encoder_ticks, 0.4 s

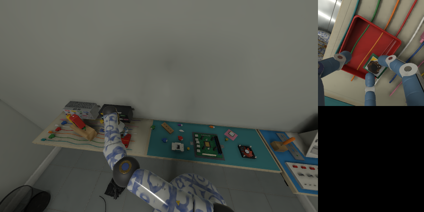R joints -96 86 -86 49 84 90 29, 254 600 61, 0 0 -100, 95 30 0, 44, tips 0 -45 147, 21 10 150, -19 9 149. Torso joints 581. Base. Head 25 45. Camera 14 186 755, 64 30 -71, 42 -91 0
954,3024,1069,2610,3008,3068,2382,44,0,-45,147,21,10,150,-19,9,149,581,0,0,2048,2333,2561

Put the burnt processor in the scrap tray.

954,3054,1096,2598,3013,3029,2384,29,0,-45,147,15,9,148,-13,8,147,581,0,0,2048,2333,2561
